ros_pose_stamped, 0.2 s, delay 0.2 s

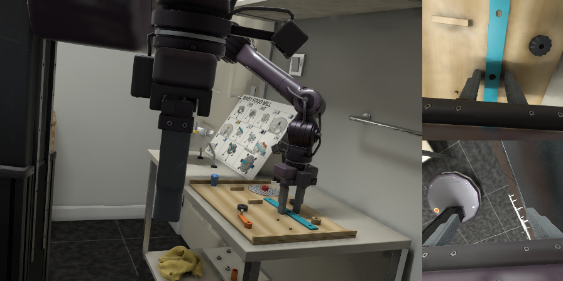R 212 -404 250, 0 0 -100, 0 -100 0, 110. L 510 223 20, 0 0 -100, 92 39 0, 38. Base. Camera 222 -759 360, 6 98 -18, 99 -3 13
right_pose: {position: {x: 0.2120, y: -0.4035, z: 0.2495}, orientation: {x: -1.000, y: 0.000, z: 0.001, w: 0.001}}
right_gripper: {position: 0.1100}
left_pose: {position: {x: 0.5096, y: 0.2232, z: 0.0201}, orientation: {x: -0.551, y: -0.835, z: -0.002, w: 0.001}}
left_gripper: {position: 0.0379}
base: {forward: 0.0000, left: 0.0000, turn_left: 0.000}

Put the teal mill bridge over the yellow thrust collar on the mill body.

right_pose: {position: {x: 0.2122, y: -0.4035, z: 0.2495}, orientation: {x: -1.000, y: 0.000, z: 0.001, w: 0.001}}
left_pose: {position: {x: 0.5097, y: 0.2233, z: 0.0202}, orientation: {x: -0.551, y: -0.835, z: -0.002, w: 0.002}}
left_gripper: {position: 0.0159}
base: {forward: -0.0001, left: 0.0001, turn_left: 0.000}
